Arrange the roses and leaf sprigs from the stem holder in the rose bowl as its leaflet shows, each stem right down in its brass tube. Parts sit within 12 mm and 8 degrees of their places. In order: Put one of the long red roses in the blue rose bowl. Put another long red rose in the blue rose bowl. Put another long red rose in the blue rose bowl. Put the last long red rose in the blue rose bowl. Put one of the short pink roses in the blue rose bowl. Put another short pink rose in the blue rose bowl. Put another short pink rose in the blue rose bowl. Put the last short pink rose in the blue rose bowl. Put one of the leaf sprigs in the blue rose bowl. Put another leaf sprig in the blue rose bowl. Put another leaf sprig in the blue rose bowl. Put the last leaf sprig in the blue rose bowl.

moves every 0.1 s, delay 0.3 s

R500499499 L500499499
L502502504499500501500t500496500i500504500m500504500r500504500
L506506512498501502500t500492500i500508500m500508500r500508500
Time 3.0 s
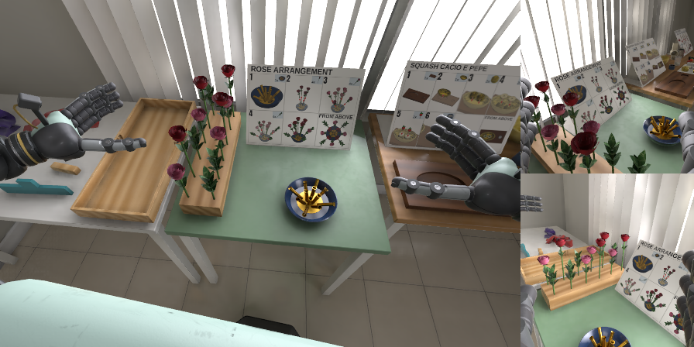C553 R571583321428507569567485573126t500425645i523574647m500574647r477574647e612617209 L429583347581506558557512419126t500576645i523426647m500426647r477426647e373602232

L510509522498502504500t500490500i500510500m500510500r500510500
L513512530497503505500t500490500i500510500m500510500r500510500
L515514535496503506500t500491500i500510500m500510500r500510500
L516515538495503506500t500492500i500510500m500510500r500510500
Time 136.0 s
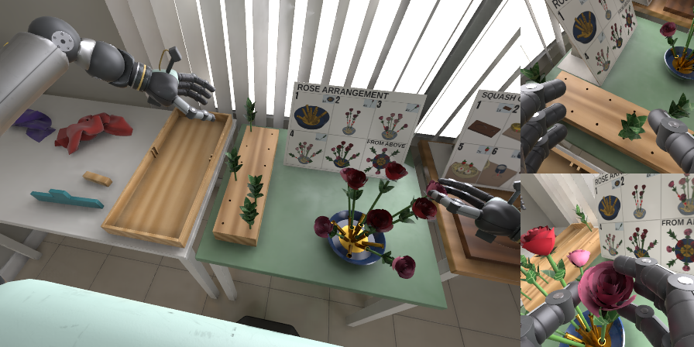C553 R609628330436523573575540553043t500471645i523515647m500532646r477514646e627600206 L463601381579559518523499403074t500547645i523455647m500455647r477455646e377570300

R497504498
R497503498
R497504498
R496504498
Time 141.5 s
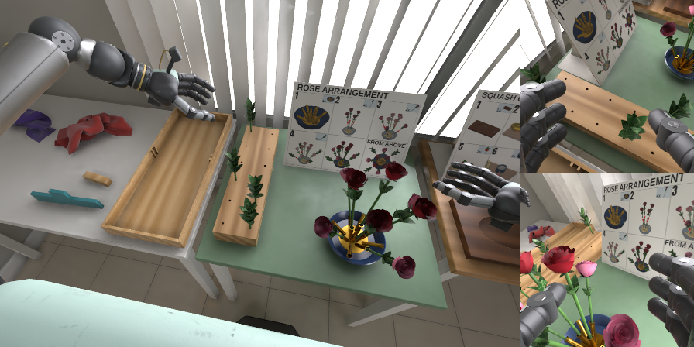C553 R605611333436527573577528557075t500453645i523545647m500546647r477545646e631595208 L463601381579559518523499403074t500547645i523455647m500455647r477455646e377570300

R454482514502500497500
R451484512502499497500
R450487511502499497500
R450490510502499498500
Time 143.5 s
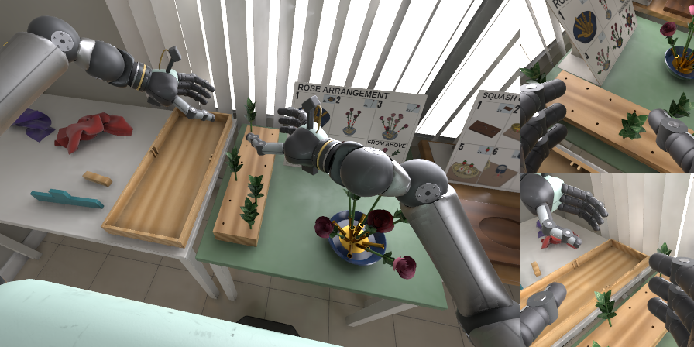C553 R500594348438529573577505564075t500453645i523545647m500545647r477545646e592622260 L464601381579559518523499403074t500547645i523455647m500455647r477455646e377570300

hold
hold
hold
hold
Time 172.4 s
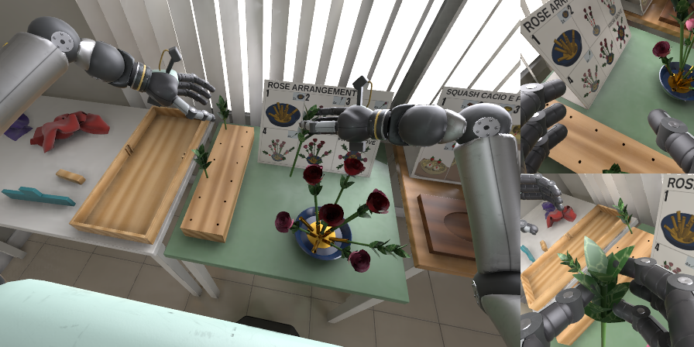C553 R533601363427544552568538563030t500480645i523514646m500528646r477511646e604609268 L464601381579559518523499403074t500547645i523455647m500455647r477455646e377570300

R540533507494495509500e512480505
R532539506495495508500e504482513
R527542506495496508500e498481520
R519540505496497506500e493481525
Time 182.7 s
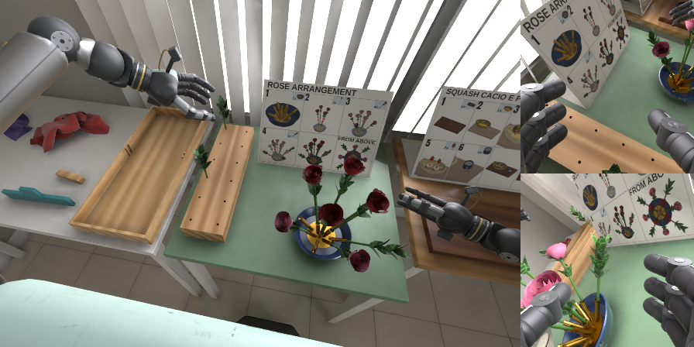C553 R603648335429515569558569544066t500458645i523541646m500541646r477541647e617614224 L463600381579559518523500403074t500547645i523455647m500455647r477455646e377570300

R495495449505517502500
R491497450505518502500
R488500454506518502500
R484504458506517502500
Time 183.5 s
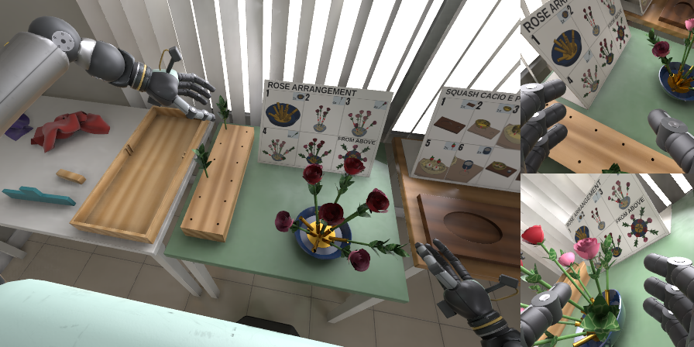C553 R597646297472502596572567520066t500458645i523541646m500541646r477541647e568622175 L464601382579559518523499403074t500547645i523455647m500455647r477455646e377570301

R471515497505513501500
R475512502504510501500
R481509505503507501500
R490504503
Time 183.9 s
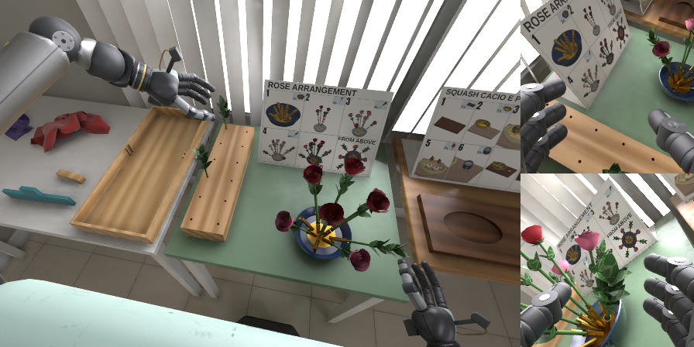C553 R588652291493494600574567509066t500458645i523541646m500541646r477541647e547620172 L464601382579559518523499403074t500547645i523455647m500455647r477455646e378570301

hold
R501500499500500500500
hold
R501500501t500503500i500497500m500497500r500498500
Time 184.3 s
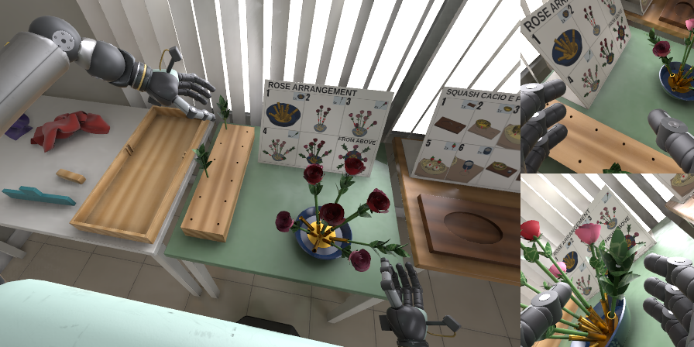C553 R581655293501491600574567505066t500458645i523541646m500541646r477541647e536619174 L464601382579559518523499403074t500547645i523455647m500455647r477455646e378570301

R502502507t500505500i500495500m500495500r500495500
R504504513m500495500
R504503516t500505500i500495500m500495500r500495500
R503501516t500505500i500495500m500495500r500495500
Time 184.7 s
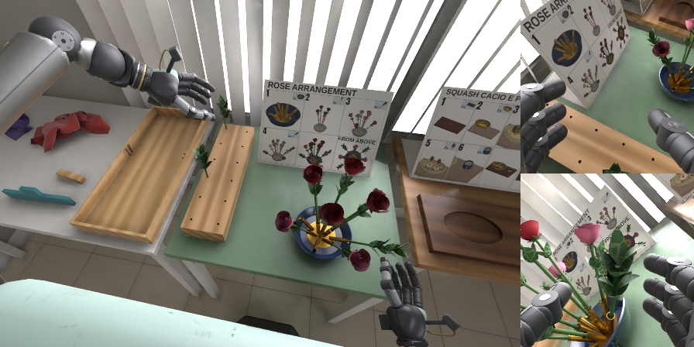C553 R581656293502491600574567505063t500459645i523540646m500540646r477540647e536619175 L464600382579559518523499403074t500547645i523455647m500455647r477455646e378570301

R502499514t500505500i500495500m500495500r500495500
R501498511t500505500i500495500m500495500r500495500
R500499506t500505500i500496500m500495500r500495500e503502502
R500499503t500505500i500496500m500495500r500494500e505500499
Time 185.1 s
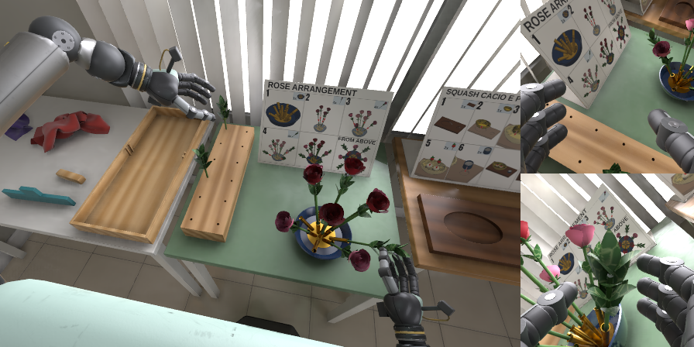C553 R582657301502490600574567505052t500464645i523534646m500534646r477534647e537623179 L464601382579559518523499403074t500547645i523455647m500455647r477455646e378570301

R501499501t500505500i500496500m500495500r500494500e503500499
Rt500505500i500496500m500495500r500494500e501500500
Rt500505500i500496500m500495500r500494500
Rt500505500i500496500m500495500r500494500
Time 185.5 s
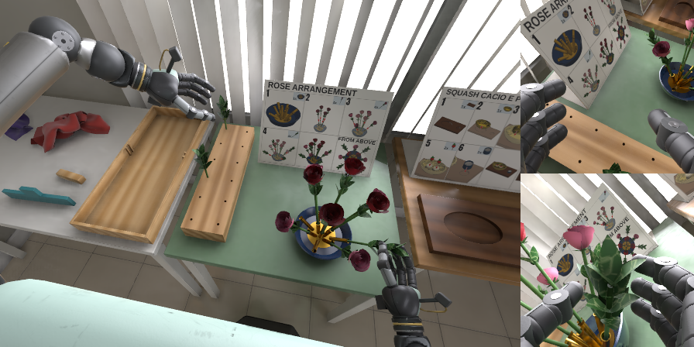C553 R582657304501491600574567505040t500470645i523528646m500528646r477527647e539624180 L464601382579559518523499403074t500547645i523455647m500455647r477455646e378570301

Rt500505500i500496500m500495500r500494500
Rt500505500i500496500m500495500r500494499
Rt500505500i500496500m500495500r500494499
Rt500501500i500496500m500495500r500499500
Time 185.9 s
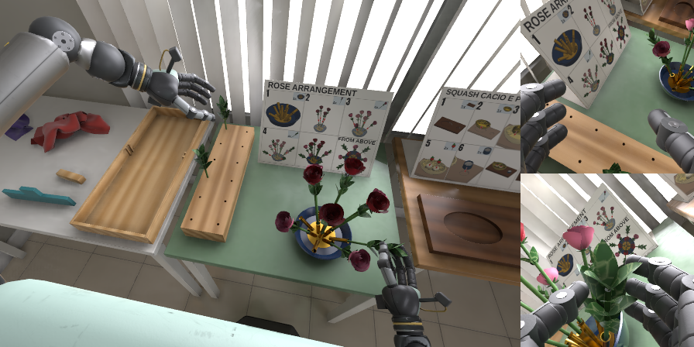C553 R582657304501491600574567505028t500476645i523524646m500522646r477520647e539624180 L464601382579559518523499403074t500547645i523455647m500455647r477455646e378570301

Ri500496500m500495500
Rt500504499i500501500m500499500r500498500
Rt500508498i500500499m500499499r500496499
Rt500509497i500499499m500498498
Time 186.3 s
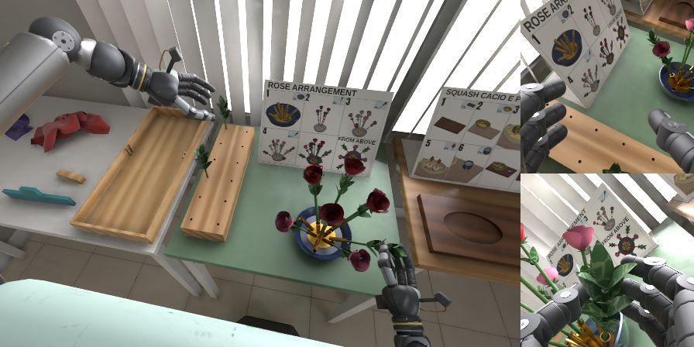C553 R582657304502491600574567505024t500476645i523520646m500518647r477518647e539624180 L464601382579559518523499403074t500547645i523455647m500455647r477455646e378570301

Ri500497499m500496498
Rt500508498r500495499
Rt500508498i500496500m500495499r500494498
Rt500509497i500496499m500494498
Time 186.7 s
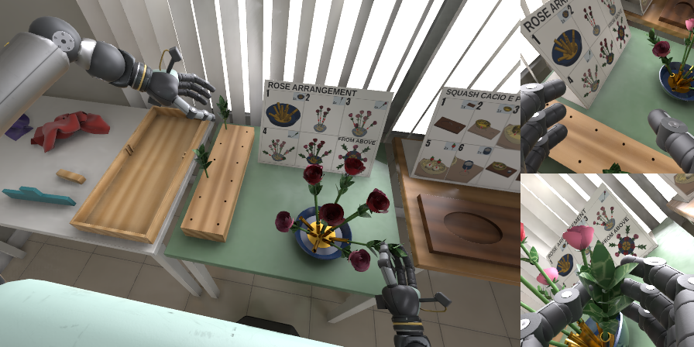C553 R582657304502491600574567505022t500479645i523521646m500519646r477518647e539624180 L464601382579559518523499403074t500547645i523455647m500455647r477455646e378570301

Rt500510497
Ri500496499r500494498
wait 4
R501501499
R502501500
hold
Rt500507497i500499500
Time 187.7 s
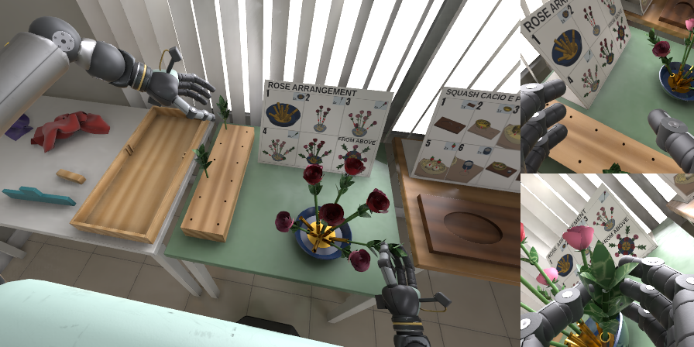C553 R582657304502491600574567505021t500479645i523519646m500518646r477517647e539624180 L464601382579559518523499403074t500547645i523455647m500455647r477455646e378570301

Rt500506498m500495499r500495498
hold
R500500499t500508497
R499500499t500509497m500494498r500494498
R498501500t500510497i500498500
R497502501
R501500499500500500500
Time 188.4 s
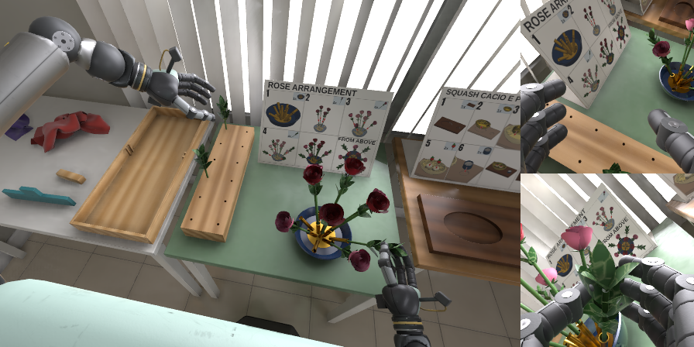C553 R583657304502491600574567505022t500479645i523519646m500518647r477517647e539624181 L464601382579559518523499403074t500547645i523455647m500455647r477455646e378570301

R501499498i500497500m500493498r500493498
R500499499
hold
hold
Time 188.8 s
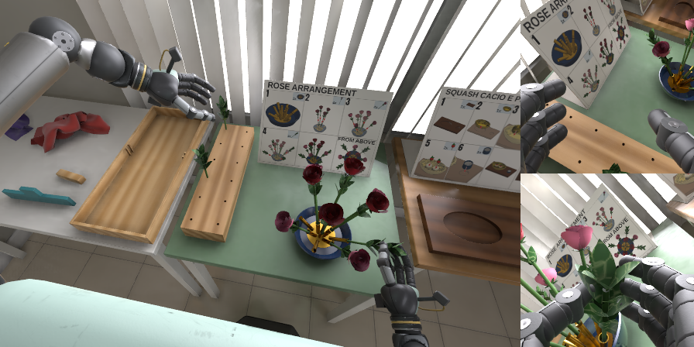C553 R582657304502490600574567505021t500480645i523519646m500518647r477517647e539624181 L464601382579559518523499403074t500547645i523455647m500455647r477455646e378570301

hold
R500499499500499501500t500508497i500498500m500494498r500494498 L499506505501498499500t500501500m500501500r500501500
Rt500504499i500499500m500497499r500497499 L497513513502496497500t500497500i500504500m500504500r500504500
Rt500499500i500501500m500501500r500501500 L496520520503494496500t500496500
L494524524504492496500
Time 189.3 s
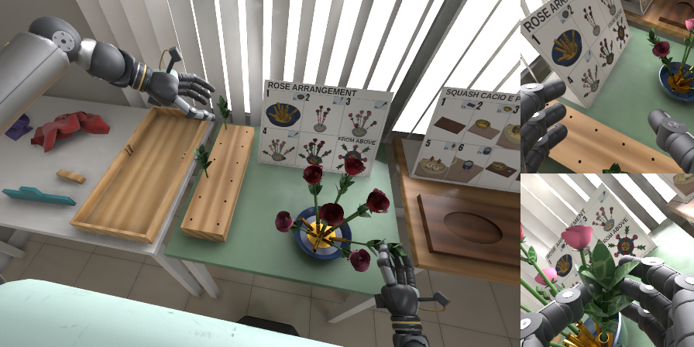C553 R582657304502490600574567505021t500480645i523519646m500518647r477517647e539624181 L464601382579559519523500403074t500547645i523455647m500455647r477455646e378571301

Rm500501500r500501500 L493528527505490495500t500497500m500502500r500502500
R501500498t500499500i500502500m500501500 L493529530506490494500t500499500m500501500r500501500
Rt500498500i500503500m500502500r500502500 L493531530506490494500t500498500i500501500m500501500r500501500
R501500498t500494500i500507501m500507500r500507500 L493531530506489494500t500499500r500499500
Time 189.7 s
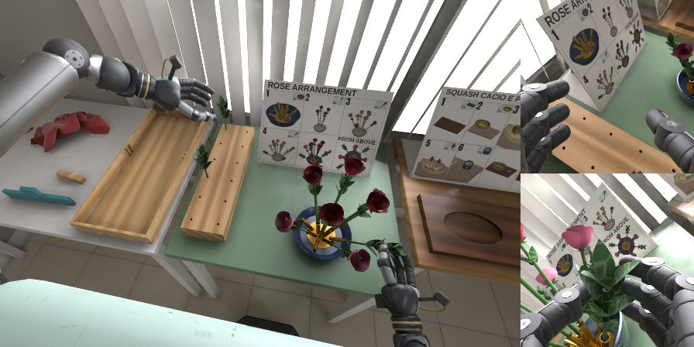C553 R582657304502491600574567505024t500478645i523520646m500520647r477519647e539624181 L461610392580553529533502406068t500544645i523459647m500458647r477459646e379577299

R501500497t500491499i500512500m500511499r500512499 L493530530506489494500
R501500496t500489499i500514500m500511499r500512499 L494530530505489494500
R501500493t500488500i500512500m500511500r500511500 L495528528505490495500
R500501489t500488500i500511500m500510500r500511500 L497526524504492496500
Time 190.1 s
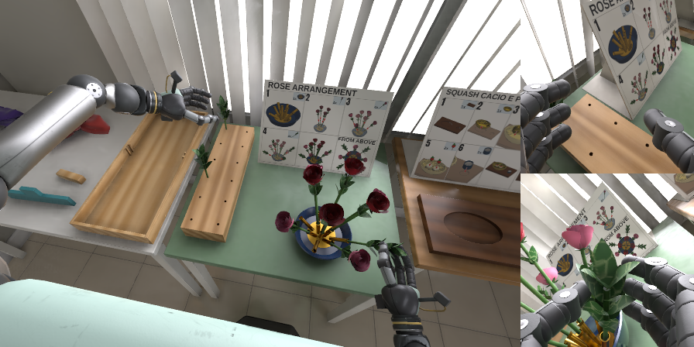C553 R582657304501491600574567505031t500475645i523524646m500524647r477523647e539624180 L458624406579542545547506412066t500543645i523459647m500459647r477459646e384586300

R500501480t500490500m500509500r500509500 L500520519504493496500
R502500473500500499500i500504500 L502514514503494497500
R509494473497498495500m500503500 L501507506
R517486477494496491500
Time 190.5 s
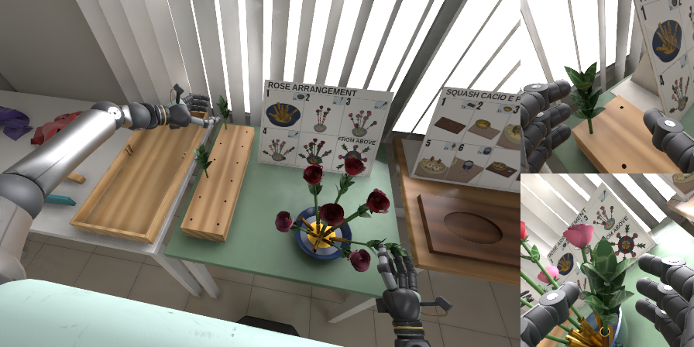C553 R582657300501491600574567505057t500462645i523539646m500537647r477537647e539622177 L455636418575533557558508419066t500543645i523459647m500459647r477459646e393594302

R526477488493495488500
R531472501493494487500
R531471515493494486500 L501499500
R528472526493494486500
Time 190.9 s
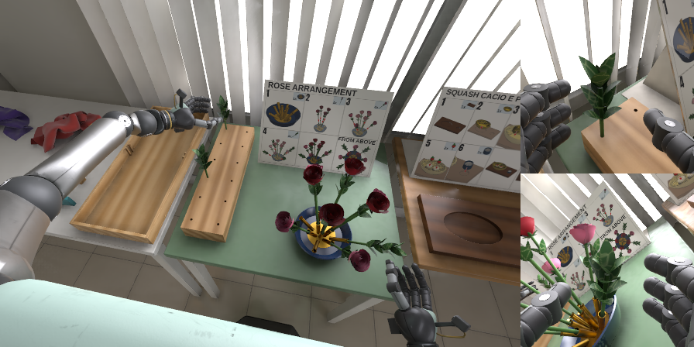C553 R587654290497497600580560504066t500458645i523541646m500541646r477540646e544617169 L455639421573531561561508421066t500543645i523459647m500459647r477459646e395596303

R525475532493494486500
R524475536493494485500
R524476536493494486500
R525476536493494486500
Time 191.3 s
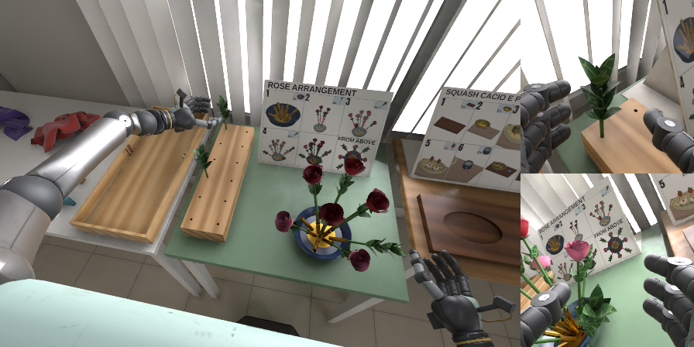C553 R598643296489508599589545506066t500457645i523541646m500541646r477541646e557619169 L455639422573531561562508422066t500543645i523459647m500459647r477459646e395596303

R526476535493495486500
R526476534493495486500
R524478530494495487500
R522480526495495488500
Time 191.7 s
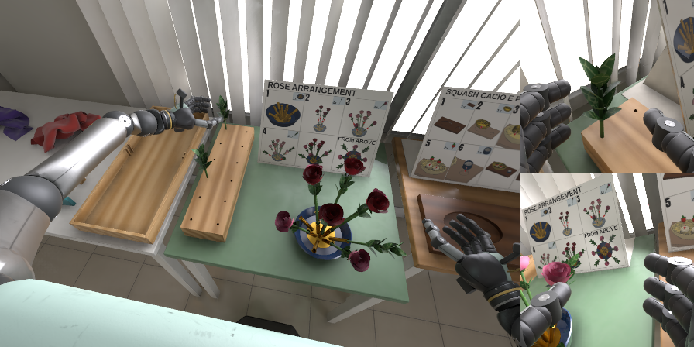C553 R610631315483523596597523512066t500457645i523541646m500541646r477541646e588621182 L455639421573531561562508422066t500543645i523459647m500459647r477459646e394596303

R517485520496496490500
R512488515497497492500
R505494507
hold
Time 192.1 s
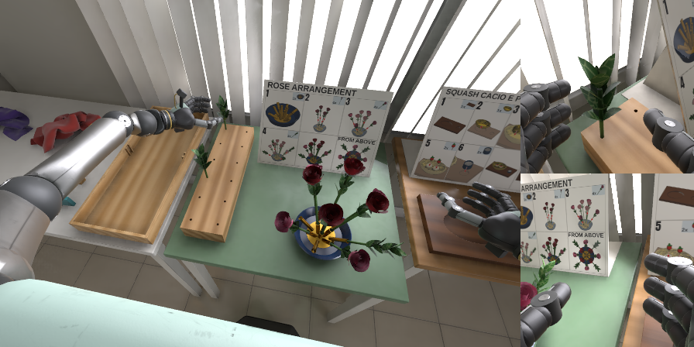C553 R620622328481535592598506518066t500457645i523541646m500541646r477541646e608615195 L455639421573531561562508422066t500543645i523459647m500459647r477459646e394596303

R499499499500500500500
hold
R500499499
hold
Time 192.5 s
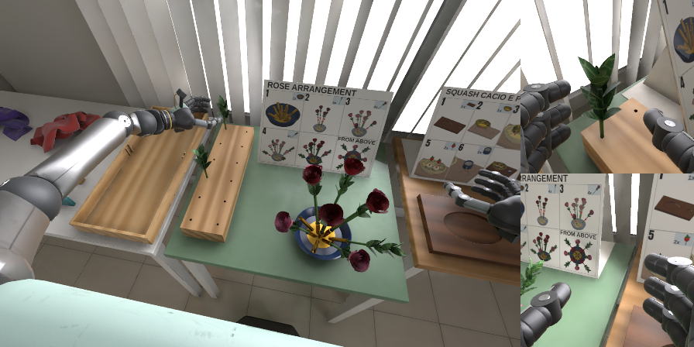C553 R622621330481538591598501520066t500457645i523541646m500541646r477541646e612614197 L455639421573531561562508422066t500543645i523459647m500459647r477459646e394596303

hold
L499499500
hold
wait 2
L502501505t500497500i500503500m500504500r500504500
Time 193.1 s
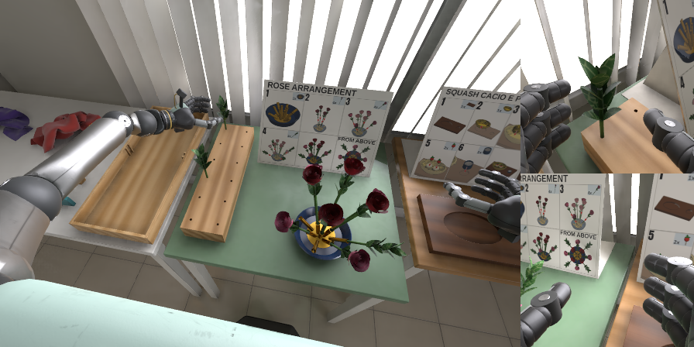C553 R622621331481538591598501520066t500457645i523541646m500541646r477541646e612614197 L455639421573531561562508422066t500543645i523459647m500459647r477459646e394596303

L506503512t500495500i500505500m500505500r500505500
L510504515m500505500r500505500
L512505514t500495500i500505500m500505500r500505500
L511505510t500495500i500505500m500505500r500505500
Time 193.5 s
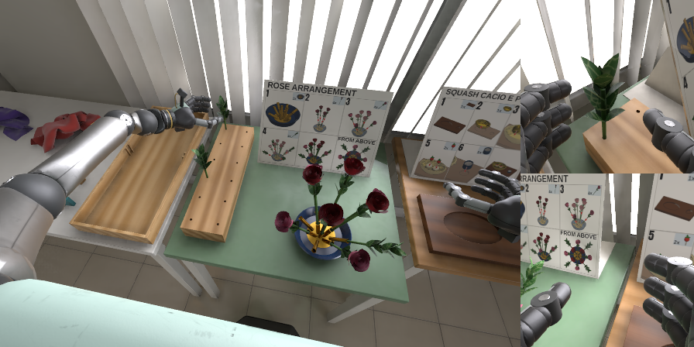C553 R622620331481538591598501520066t500457645i523541646m500541646r477541646e612614198 L456640424573531561562508422061t500541645i523462647m500462647r477461646e398595306

L509503507t500495500i500505500m500505500r500505500
L506502504t500495500i500506500m500505500r500505500
L504500502t500495500i500506500m500505500r500505500
Lt500495500i500506500m500505500r500505500
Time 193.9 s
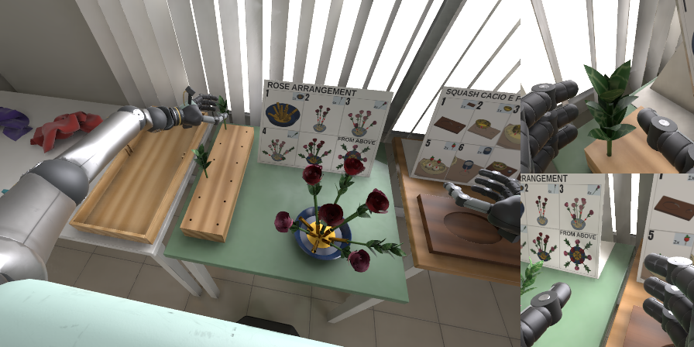C553 R622621330481538591598501520066t500457645i523541646m500541646r477541646e612614197 L461643429573531561561508421050t500536645i523467647m500467647r477467646e406594312

Lt500494500i500506500m500505500r500505500
Lt500494500i500506500m500505500r500505500
Lt500494500i500506500m500505500r500505500
Lt500494500i500506500m500505500r500505500
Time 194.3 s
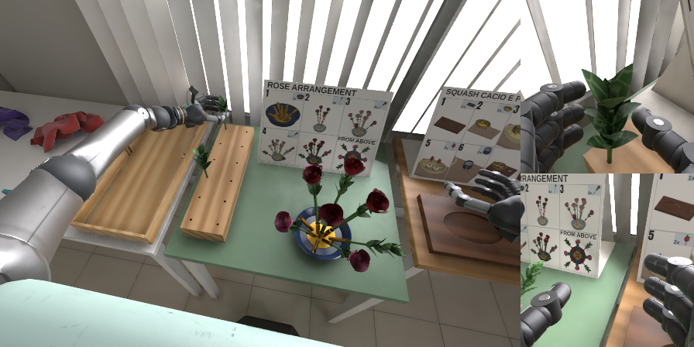C553 R622621330481538591598501520066t500457645i523541646m500541646r477541646e612614197 L462643430573531561562508422041t500531645i523473647m500472647r477472647e408594313

Lt500494500i500506500m500505500r500505500
Lt500494500i500506500m500505500r500505500
Lt500494500i500506500m500501500r500505500
Lt500499499i500506499r500505500
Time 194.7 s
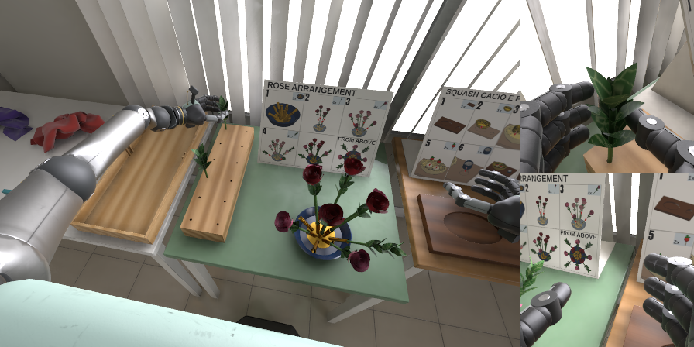C553 R622621330481538591598501520066t500457645i523541646m500541646r477541646e612614197 L462643430573531561562508422027t500524645i523481647m500478647r477478646e408594313

Lt500500499i500506499m500500499r500500499
Li500506499r500499499
Lt500496499i500501500m500502500r500502500
Lt500492498i500501499m500504499r500505499
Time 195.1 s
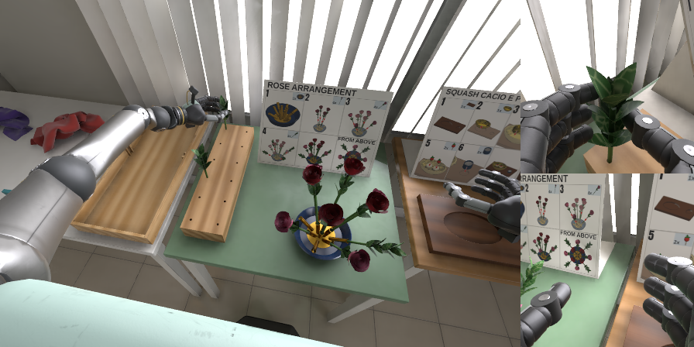C553 R622621331481538591598501520066t500457645i523541646m500541646r477541646e612614197 L462643430573531561562508422026t500523645i523488647m500479647r477481647e408594313

Lt500489497i500502499m500505499r500506499
Lt500491498r500504499
Lt500492498r500504499
Li500503499
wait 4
L499499498
hold
hold
hold
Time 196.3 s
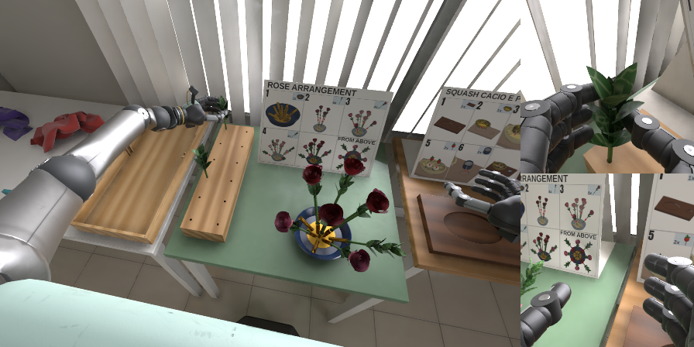C553 R622621330481538591598501520066t500457645i523541646m500541646r477541646e612614197 L462643430573531561562508422025t500521645i523488647m500479647r477481647e407594313

L500495499
L500490499
L499484499
L499479498
L499475498e488492498
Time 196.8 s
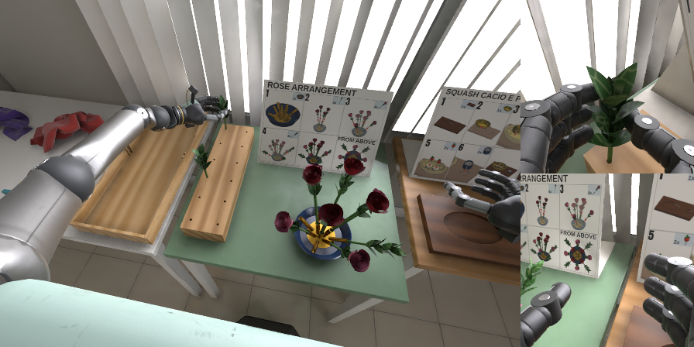C553 R622621330481538591598501520066t500457645i523541646m500541646r477541646e612614197 L462642430573531561562508422025t500521645i523488647m500479647r477481647e407594313

L500473499
L500472500
L500474499m500506498r500506498
L499479499
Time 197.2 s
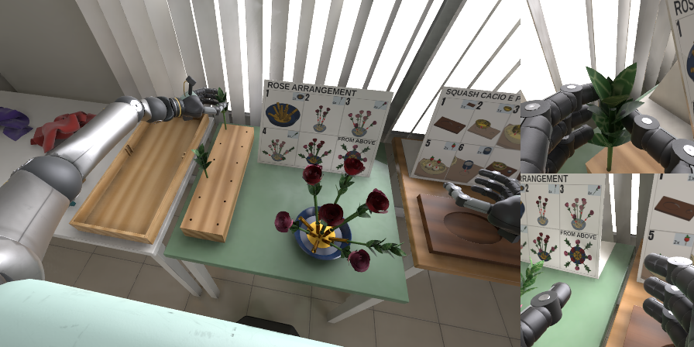C553 R622621331481538591598501520066t500457645i523541646m500541646r477541646e612614197 L462631430573531561562508422024t500521645i523488647m500479647r477481647e401591311

L500484499m500507498
L500491499t500492497
hold
hold
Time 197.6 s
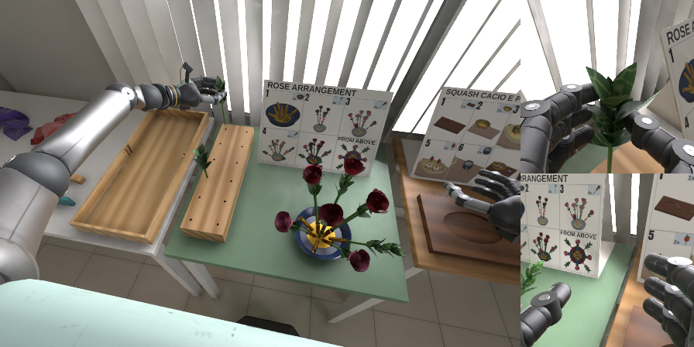C553 R622621331481538591598501520066t500457645i523541646m500541646r477541646e612614197 L462622430573531561562508422024t500521645i523488647m500479647r477482647e398588311

L502497488502502500500t500491497i500504498
L506495476504503501500
L508495466506504502500
L510494459507506502500m500507498r500506498
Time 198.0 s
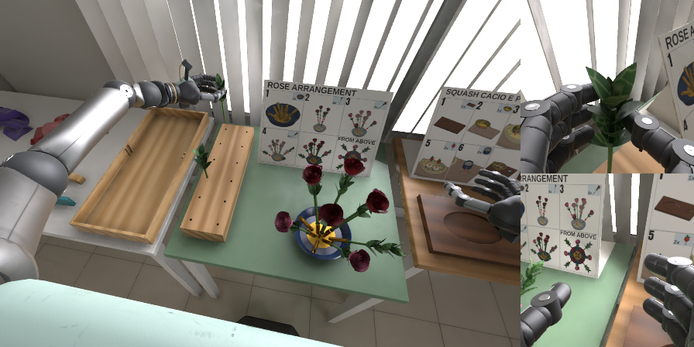C553 R622621330481538591598501520066t500457645i523541646m500541646r477541646e612614197 L462622430573531561561508421024t500521645i523488647m500479647r477482647e398588311

L511495454508507502500e474503473
L512496451508507502500e474500472
L512497449508508502500e476499472
L511498449508508501500e479498474
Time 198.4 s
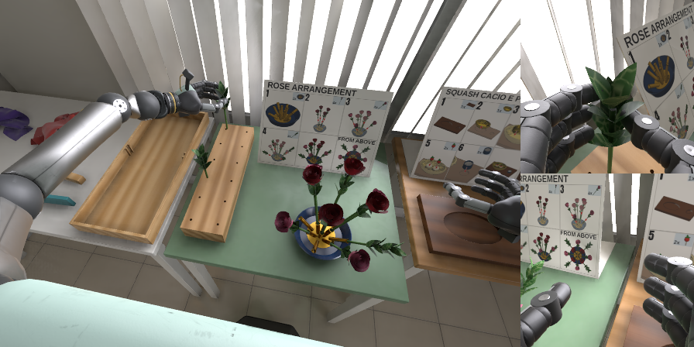C553 R622621331481538591598501520066t500457645i523541646m500541646r477541646e612614197 L467620412577528557554519418024t500521645i523488646m500479647r477482646e386592298

L510500449508508501500e480495475
L511501448508508502500
L510502449508508502500
L510504450507508501500
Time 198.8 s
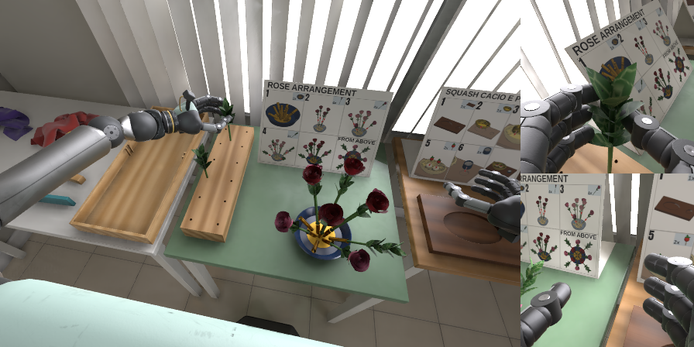C553 R622621331481538591598501520066t500457645i523541646m500541646r477541646e612614197 L472619390582524551544531416024t500521645i523488646m500479647r477482646e375590286

L509505450507508501500
L509506449507508501500
L509507449507508501500
L509509449507508501500
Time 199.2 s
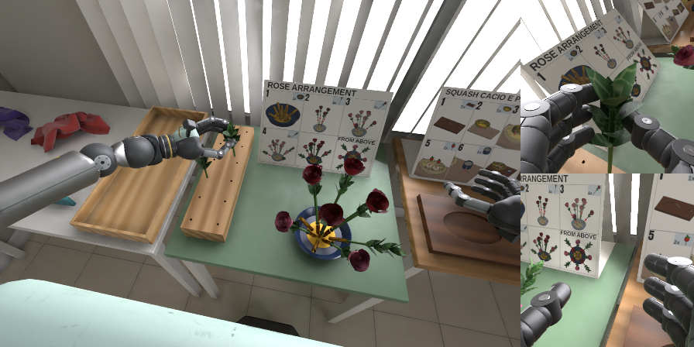C553 R622621331481538591598501520066t500457645i523541646m500541646r477541646e612614198 L477621367587521544533541415024t500521645i523488646m500479647r477482646e368586276

L509511450507508501500
L509512450507508501500
L510512451507508500500
L511513451507509500500e497498494
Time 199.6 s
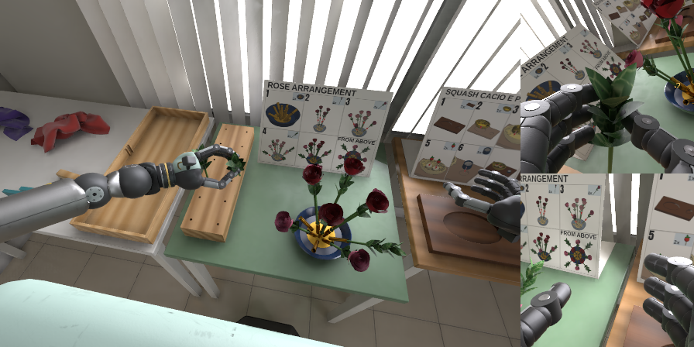C553 R622621331481538591598501520066t500457645i523541646m500541646r477541646e612614198 L481626345591519536522551417024t500521645i523488646m500479647r477482646e364582269

L512513452507509500500
L513513453507509500500
L516515452507509499500
L518514455507510499500
